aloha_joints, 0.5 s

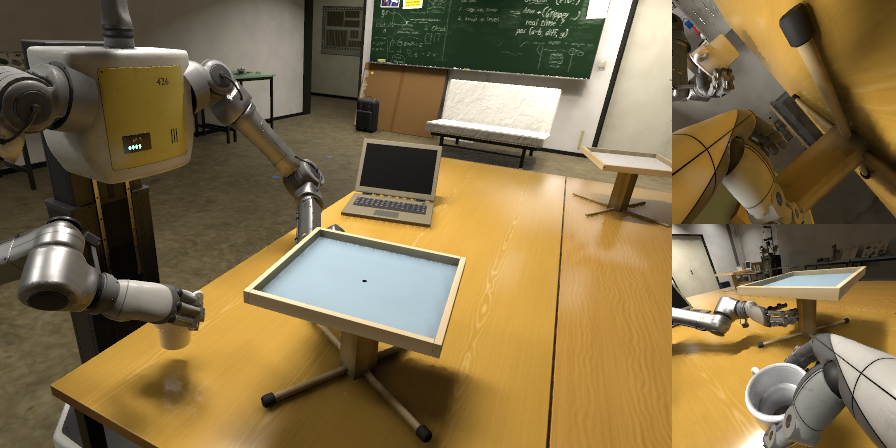R joints -8 44 -6 135 75 -66 20, 401 -211 120, -29 59 -76, 89 45 0, 73, tips 11 5 134, 25 95 136, 7 93 136, -11 90 131. L joints 29 35 -61 93 8 10 -62, 653 0 113, 90 -44 1, 44 89 13, 77, tips 11 -4 134, 25 -98 136, 6 -98 135, -11 -99 132. Torso joints 708. Base. Camera 997 -680 612, -44 81 -39, 87 50 5
[0.501, 0.606, -1.065, 1.615, 0.131, 0.176, -1.090, 0.75, 0.011, -0.004, 0.134, 0.025, -0.098, 0.136, 0.006, -0.098, 0.135, -0.011, -0.099, 0.132, -0.142, 0.766, -0.105, 2.356, 1.314, -1.158, 0.346, 0.70, 0.011, 0.005, 0.134, 0.025, 0.095, 0.136, 0.007, 0.093, 0.136, -0.011, 0.090, 0.131, 0.708, 0.000, 0.000, 0.000]

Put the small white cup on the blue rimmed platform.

[0.311, 0.727, -1.014, 1.861, 0.000, 0.056, -1.158, 0.74, 0.011, -0.005, 0.134, 0.025, -0.098, 0.136, 0.007, -0.098, 0.135, -0.011, -0.099, 0.132, 0.125, 0.770, -0.064, 2.428, 1.353, -1.247, 0.751, 0.56, 0.008, 0.020, 0.134, 0.025, 0.091, 0.136, 0.007, 0.081, 0.134, -0.011, 0.088, 0.131, 0.709, 0.000, 0.000, 0.000]
